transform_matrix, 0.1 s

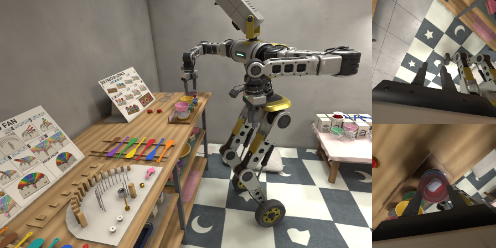R 333 -271 124, 0 0 -100, -88 -47 0, 62. L 265 419 166, 0 0 -100, -15 -99 0, 32. Base. Camera 675 1127 552, -18 -89 -43, -97 24 -9
right matrix: 0.469 -0.883 -0.002 0.333 -0.883 -0.469 -0.005 -0.271 0.003 0.004 -1.000 0.124; gripper: 0.062
left matrix: 0.989 -0.149 -0.003 0.265 -0.149 -0.989 -0.001 0.419 -0.003 0.002 -1.000 0.166; gripper: 0.032
base: 0.000 0.000 0.000

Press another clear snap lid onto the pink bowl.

right matrix: 0.469 -0.883 -0.002 0.343 -0.883 -0.469 -0.004 -0.288 0.003 0.004 -1.000 0.140
